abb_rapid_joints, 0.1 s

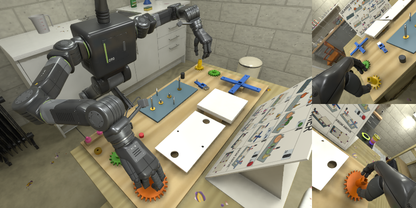R joints 88 47 -66 74 -117 69 -155, 675 -332 57, 0 0 -100, 100 0 0, 40, tips 15 20 124, 24 74 125, 7 74 125, -10 40 66, -21 39 60. L joints 67 94 -45 130 83 -65 29, 407 347 98, 0 -1 -100, -98 20 0, 40, tips 15 -19 124, 24 -75 125, 6 -74 125, -10 -40 66, -22 -39 60. Torso joints 180. Base. Camera 879 -467 519, -57 52 -64, 72 69 -8
T_ROB_R: MoveAbsJ [88.3,47.1,-66.5,74.1,-117.0,68.6,-154.6], vmax, fine, tool0;
T_ROB_R: g_MoveTo 39.8;
T_ROB_R: Set_thumb [15.0,19.5,124.3];
T_ROB_R: Set_index [23.6,74.5,125.4];
T_ROB_R: Set_middle [6.5,74.2,125.2];
T_ROB_R: Set_ring [-9.7,40.1,66.4];
T_ROB_R: Set_little [-20.7,39.0,59.7];
T_ROB_L: MoveAbsJ [66.7,94.2,-44.7,130.4,82.8,-64.8,29.2], vmax, fine, tool0;
T_ROB_L: g_MoveTo 40.0;
T_ROB_L: Set_thumb [15.1,-19.2,124.4];
T_ROB_L: Set_index [23.6,-74.5,125.4];
T_ROB_L: Set_middle [5.8,-73.7,125.3];
T_ROB_L: Set_ring [-9.8,-40.2,66.3];
T_ROB_L: Set_little [-21.5,-39.0,60.0];
Set_torso [180.3];
Set_base [0.0,0.0,0.0];

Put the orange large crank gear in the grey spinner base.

T_ROB_R: MoveAbsJ [87.6,47.2,-66.6,74.2,-117.3,67.9,-154.4], vmax, fine, tool0;
T_ROB_R: Set_thumb [15.2,18.9,124.4];
T_ROB_R: Set_index [23.6,74.5,125.3];
T_ROB_R: Set_middle [6.5,74.1,125.3];
T_ROB_R: Set_ring [-9.8,40.9,65.9];
T_ROB_R: Set_little [-21.2,38.9,59.3];
T_ROB_L: Set_thumb [15.2,-19.0,124.4];
T_ROB_L: Set_index [23.8,-74.4,124.6];
T_ROB_L: Set_middle [5.8,-73.9,125.3];
T_ROB_L: Set_ring [-9.9,-40.3,66.9];
T_ROB_L: Set_little [-21.3,-39.1,60.1];
Set_base [0.2,0.0,0.0];
